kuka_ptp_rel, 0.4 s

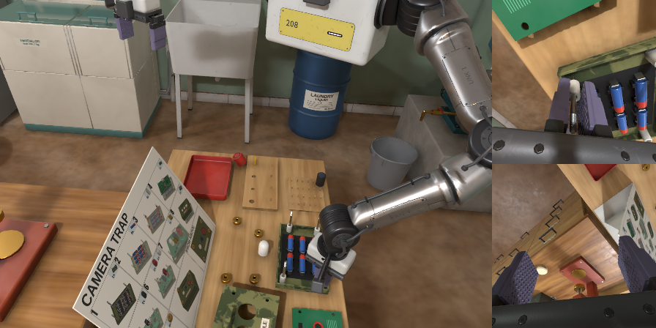R joints 68 59 -48 124 94 -115 62, 409 -300 472, 0 0 -100, 0 100 0, 94. L joints 59 45 -102 90 65 -58 -129, 460 271 53, -1 0 -100, -7 -100 0, 13. Torso joints 506. Base. Camera 1013 372 803, -67 -40 -63, -55 84 4

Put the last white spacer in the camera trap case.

L: PTP_REL {A1 -0.91, A2 -0.78, A3 -0.11, A4 -1.50, A5 -0.30, A6 0.94, A7 -0.27}
L: GRIP(7.4)
